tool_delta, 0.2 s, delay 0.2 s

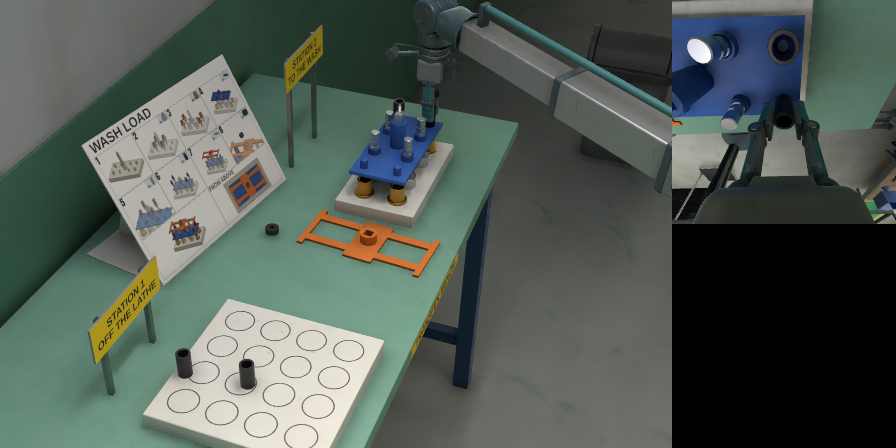R 204 1040 1831, 0 100 0, 36 0 93, 24. Base. Camera 1138, 0 59 81, 100 0 0

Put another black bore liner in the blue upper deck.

R500500501500500500510 B500500500
